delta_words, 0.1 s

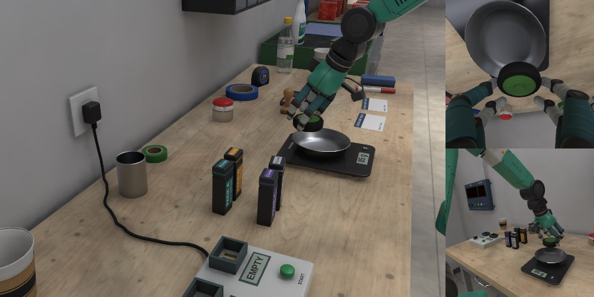R 199 377 941, -35 90 25, -59 0 -81, 67, tips 18 -42 147, 18 41 147, -18 32 146, -18 -32 146. Camera 484, 1 44 90, 100 -1 0

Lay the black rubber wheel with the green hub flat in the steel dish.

R right 29 down 7 away 1 cw 2 close 16t500515498i500478496m500489498r500511498
